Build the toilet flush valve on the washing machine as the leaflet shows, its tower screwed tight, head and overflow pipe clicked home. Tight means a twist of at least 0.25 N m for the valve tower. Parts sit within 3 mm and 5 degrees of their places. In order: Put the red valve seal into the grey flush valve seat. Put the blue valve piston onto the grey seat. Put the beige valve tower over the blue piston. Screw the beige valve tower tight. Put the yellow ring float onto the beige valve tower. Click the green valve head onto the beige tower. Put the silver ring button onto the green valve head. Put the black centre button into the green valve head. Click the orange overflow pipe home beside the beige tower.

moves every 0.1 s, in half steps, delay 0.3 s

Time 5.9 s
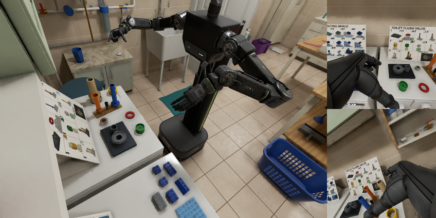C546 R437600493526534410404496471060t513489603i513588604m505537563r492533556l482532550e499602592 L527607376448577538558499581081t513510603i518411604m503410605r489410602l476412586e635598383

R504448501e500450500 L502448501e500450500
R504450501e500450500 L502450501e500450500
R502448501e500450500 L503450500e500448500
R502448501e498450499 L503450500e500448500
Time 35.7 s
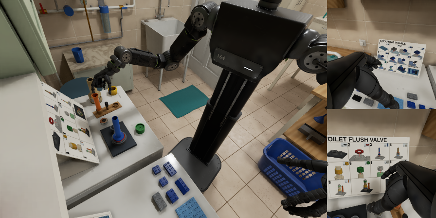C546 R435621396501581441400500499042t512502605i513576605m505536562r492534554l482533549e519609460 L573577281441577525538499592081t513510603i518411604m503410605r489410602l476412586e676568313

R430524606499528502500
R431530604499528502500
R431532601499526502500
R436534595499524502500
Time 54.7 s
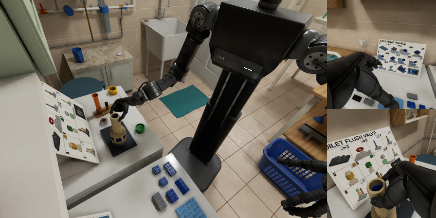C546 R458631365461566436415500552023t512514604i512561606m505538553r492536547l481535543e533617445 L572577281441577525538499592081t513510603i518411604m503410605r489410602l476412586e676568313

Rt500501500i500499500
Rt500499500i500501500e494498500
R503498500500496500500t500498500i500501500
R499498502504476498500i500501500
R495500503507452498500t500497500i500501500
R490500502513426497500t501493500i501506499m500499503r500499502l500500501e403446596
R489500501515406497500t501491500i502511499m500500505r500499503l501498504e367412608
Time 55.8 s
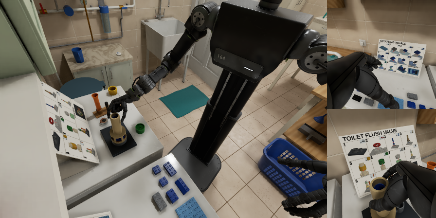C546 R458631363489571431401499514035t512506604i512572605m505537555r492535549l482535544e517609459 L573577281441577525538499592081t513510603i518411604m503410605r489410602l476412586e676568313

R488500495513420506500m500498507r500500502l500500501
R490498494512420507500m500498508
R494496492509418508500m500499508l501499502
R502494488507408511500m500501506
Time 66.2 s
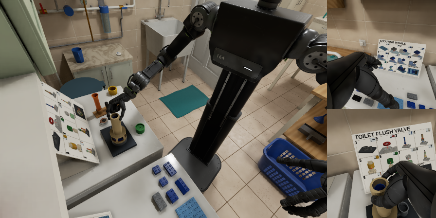C546 R458631363498568427400500504021t513517604i514563606m506538552r491535548l482535543e516607463 L572577281441577525538499592081t513510603i518411604m503410605r489410602l476412586e676568313

R507498501499532502500
R507498501499530502500
R507498501500524500500
R507496501500516500500
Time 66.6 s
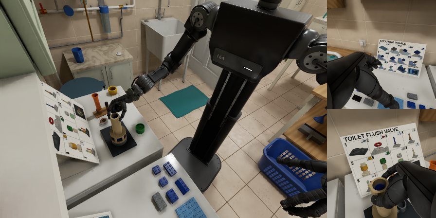C546 R458631363484568429402501522021t512517604i514564606m506538552r491535548l482535543e524613455 L572577281441577525538499593081t513510603i518411604m503410605r489410602l476412586e676568313

Rt504519495i501474492r500501499e505504488
hold
hold
R506498502500502500500
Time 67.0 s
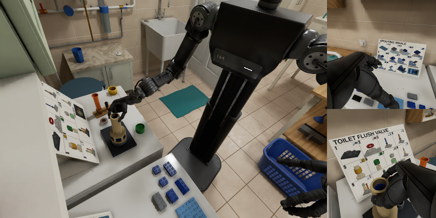C546 R458631363474568432407501537020t512518604i514564606m506538552r491535548l482535543e529616449 L572577281441577525538499592081t513510603i518411604m503410605r489410602l476412586e676568313

hold
hold
Rt503516497i503479495
Rt501506499i501492499
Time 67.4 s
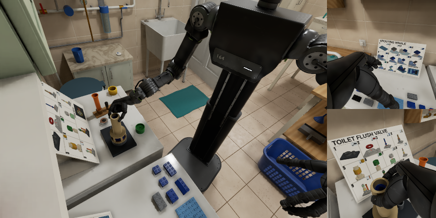C546 R458631363473568432407500537021t513517604i511564605m506538552r491536547l482535543e529616449 L572577281441577525538499592081t513510603i518411604m503410605r489410602l476412586e676568313

R506496502t500499500i500501500
R506496502501496498500t500499500
R500498503511478496500t500498500i499500500
R495500503519454495500t500497500i500499500
R492500501525430495500t500494500i500502500m500500501r500500501l500500501e390438569
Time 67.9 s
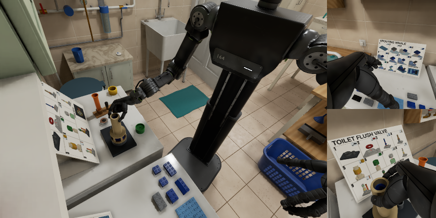C546 R458631363473568432407500537023t513517604i512567606m506538552r491536547l482535543e529616449 L572577281441577525538499592081t513510603i518411604m503410605r489410602l476412586e676568313

R490500499524412496500t500489500i501508499m500499505r500499503l500498502
R490502499513402497500m500497507l501498503
R493504499497400495500i501503500m500499507r500499505l500499502
R493504502485414493500m499500507l501499503
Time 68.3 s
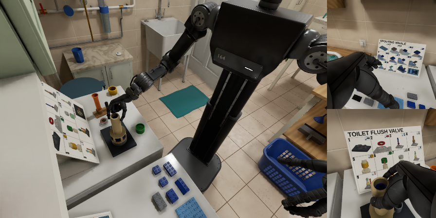C546 R458631363500578437400499499032t512510604i511571605m506538553r491535548l482535544e512607459 L573577281441577525538500592081t513510603i518411604m503410605r489410602l476412586e676568313

R492506504481434489500m499500507r500500503l500500504e426414511
R490504499484458491500m499503510r500500502l500500503e465462494
R495498496m500503510r500500502
Rm500502509l500500501
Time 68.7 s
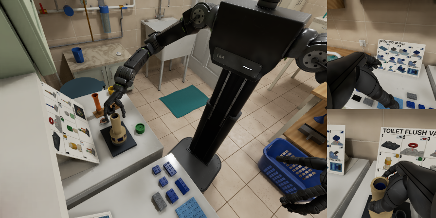C546 R458632364533576444413501450038t512505604i512575605m505536557r491534553l482533547e496589467 L572577282441577524538500592081t513510603i518411604m503410605r489410602l476412586e676568313

hold
Rr500499501
Rt500501500m500501502
Rt500507500i500494500m500500498
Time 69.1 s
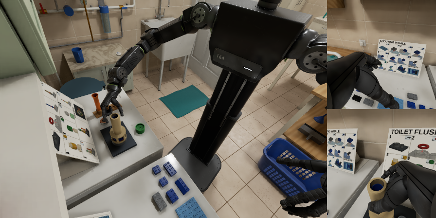C546 R457631364543571444421500439039t512504604i512575605m505537565r491534555l482533550e491584467 L572577281441577525538499592081t513510603i518411604m503410605r489410602l476412586e676568313

R508504494t500512500i500488500m500500497
Rt500512500i500488500
Rt500507500i500492500m500499499
Rt501504500i501497500m500499499r500500499
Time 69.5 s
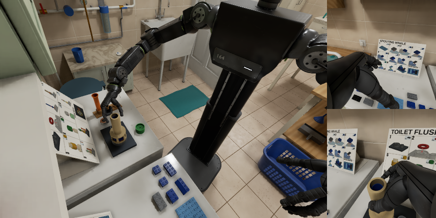C546 R457632364543571444421500439033t513508604i512571605m505537564r492533556l482533550e491584467 L572577281441577525538499593081t513510603i518411604m503410605r489410602l476412586e676568313

Rt501513498i502489498m500500498r500500498l501500498
Rt501522495i502480494m500500497r500500497
Ri502480494
R506502500500512500500t502525494i503476493m500500497r500500498l501500498
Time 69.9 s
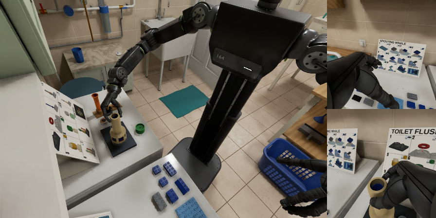C546 R457632364543571445421500439024t513513604i513563606m505538562r492533555l482533549e491584467 L572577281441577525538500593081t513510603i518411604m503410605r489410602l476412586e676568313

R510502501500530500500r500500498
R517502499500550500500m500500497r500500498l500500498e556558511
R517502499499568502500r500500498l500500498e607612493
R516502500499584502500e645642465
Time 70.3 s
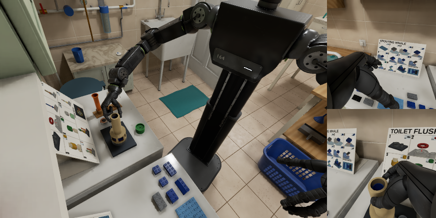C546 R457632364541571443418501442023t512515604i513562605m505538558r492533552l483533547e491584467 L572577281441577525538499592081t513510603i518411604m503410605r489410602l476412586e676568313

R514502502499590502500m500500498r500500498l500501498e660640431
R516502500499592502500e658618402
R516502500500592500500e646592382
R500498500500482500500m500500498r500501499l500501499e468478520
